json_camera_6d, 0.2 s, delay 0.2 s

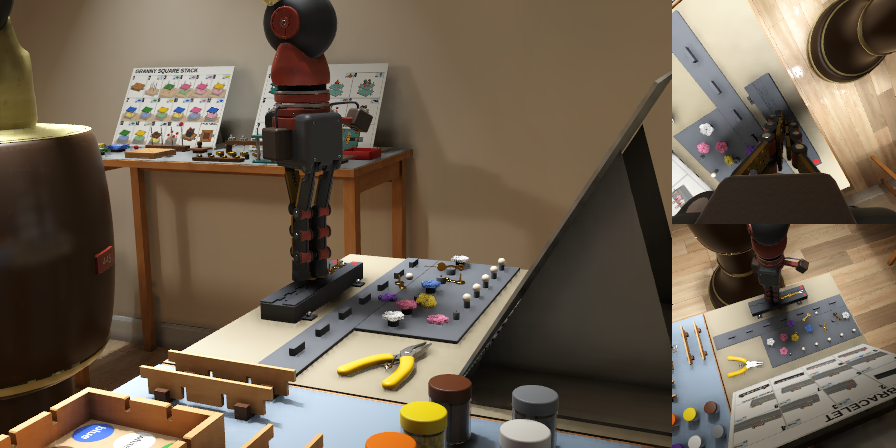R -35 47 943, 2 98 21, -60 -16 78, 1. Camera 287, -2 -98 -21
{"arm": {"position": [-0.035, 0.047, 0.943], "rotation": [-0.798, 0.137, -0.586, -0.602, -0.155, 0.783], "gripper": 0.001}}

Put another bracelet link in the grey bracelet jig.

{"arm": {"position": [-0.035, 0.051, 0.943], "rotation": [-0.798, 0.137, -0.586, -0.602, -0.155, 0.783], "gripper": 0.000}}
